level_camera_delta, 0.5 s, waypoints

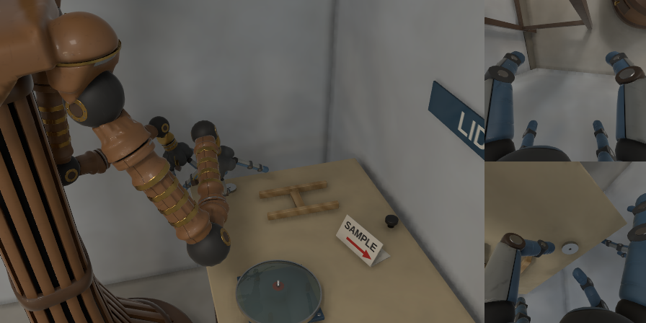R -108 1041 1396, 17 92 35, -11 -34 94, 56, tips 0 -40 172, 146 0 157, 0 36 165, -146 0 157. L -272 1209 1655, 33 94 8, -51 25 -82, 195, tips 0 110 179, 110 0 179, 0 -110 179, -110 0 179. Base. Camera 1911, -3 57 82, 100 5 0

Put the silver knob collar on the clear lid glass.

R495501517502500499496t500504495i499500500m500499499r500501500 L500500500500500500500 B500500500
